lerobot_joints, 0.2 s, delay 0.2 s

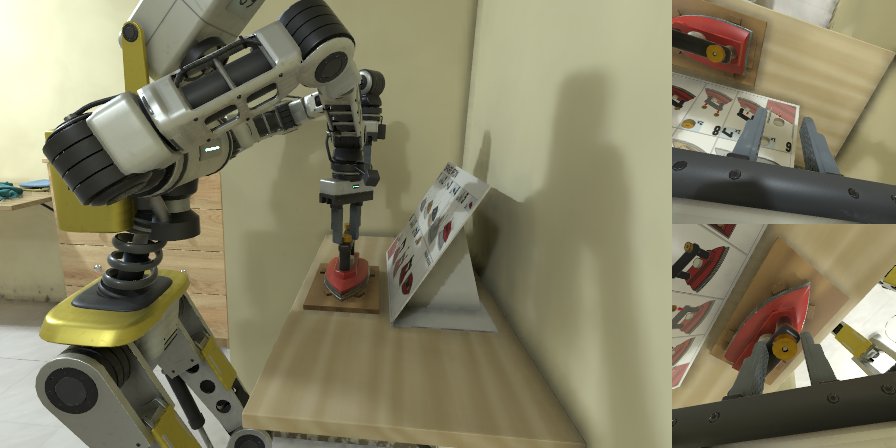R joints 122 -12 -116 88 -53 63 128, 348 114 131, 0 0 -100, -71 -70 0, 38. L joints 116 68 -95 105 -75 106 -143, 396 334 245, 0 0 -100, 3 100 0, 38. Torso joints 380. Base. Camera 340 -710 363, -2 97 -24, 100 2 2
{"right_j1.pos": 122.0, "right_j2.pos": -11.8, "right_j3.pos": -116.3, "right_j4.pos": 87.5, "right_j5.pos": -52.7, "right_j6.pos": 63.4, "right_j7.pos": 127.8, "right_grip.pos": 34, "left_j1.pos": 116.4, "left_j2.pos": 67.7, "left_j3.pos": -95.4, "left_j4.pos": 104.6, "left_j5.pos": -75.2, "left_j6.pos": 105.9, "left_j7.pos": -143.3, "left_grip.pos": 35, "t1.pos": 379.8, "forward.pos": 0.0, "left.pos": 0.0, "turn_left.pos": 0.0}

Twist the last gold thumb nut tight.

{"right_j1.pos": 126.9, "right_j2.pos": -6.2, "right_j3.pos": -113.3, "right_j4.pos": 92.5, "right_j5.pos": -50.6, "right_j6.pos": 66.4, "right_j7.pos": 127.6, "right_grip.pos": 34, "left_j1.pos": 116.4, "left_j2.pos": 67.7, "left_j3.pos": -95.4, "left_j4.pos": 104.6, "left_j5.pos": -75.2, "left_j6.pos": 105.9, "left_j7.pos": -143.2, "left_grip.pos": 35, "t1.pos": 379.8, "forward.pos": 0.0, "left.pos": 0.0, "turn_left.pos": 0.0}
